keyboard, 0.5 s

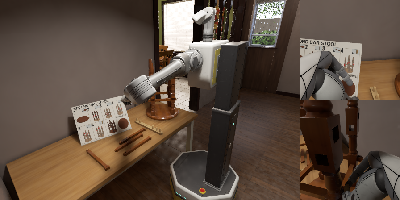R 177 536 1713, 1 82 -58, -100 -2 -4, 0, tips 17 40 133, 19 63 135, 7 48 68, -11 46 60. L -153 526 1188, 32 82 47, 83 0 -56, 13, tips 15 -30 134, 17 -72 135, 7 -47 80, -11 -43 71. Base. Camera 1411, -2 39 92, 100 4 0

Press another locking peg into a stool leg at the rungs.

R> a3 f4 s3
